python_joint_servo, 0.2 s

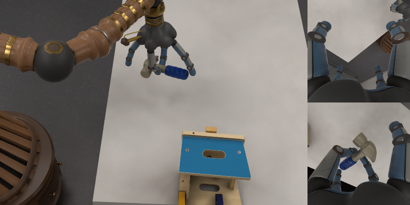R joints 16 81 -92 77 73 -91 -11, 781 -22 156, 9 -14 -99, 30 95 -11, 19, tips 0 -19 178, 116 0 177, 0 19 178, -116 0 177. L joints 35 102 -82 65 -82 102 -58, 834 277 449, 0 0 -100, 0 -100 0, 195, tips 0 110 179, 110 0 179, 0 -110 179, -110 0 179. Torso joints 331. Camera 850 -1256 1399, -5 65 -76, 100 5 -2
right.servo_j([0.282, 1.407, -1.603, 1.342, 1.269, -1.581, -0.201])
right.gripper.move(0.019)
right.move_thumb(0.000, -0.019, 0.178)
right.move_index(0.116, 0.000, 0.177)
right.move_middle(0.000, 0.019, 0.178)
right.move_ring(-0.116, 0.000, 0.177)
left.servo_j([0.604, 1.779, -1.436, 1.138, -1.439, 1.776, -1.010])
left.gripper.move(0.195)
left.move_thumb(0.000, 0.110, 0.179)
left.move_index(0.110, 0.000, 0.179)
left.move_middle(0.000, -0.110, 0.179)
left.move_ring(-0.110, 0.000, 0.179)
torso.move(0.331)

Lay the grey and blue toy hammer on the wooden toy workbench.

right.servo_j([0.341, 1.444, -1.587, 1.352, 1.298, -1.599, -0.265])
right.gripper.move(0.004)
right.move_thumb(0.000, 0.006, 0.161)
right.move_middle(0.000, -0.017, 0.152)
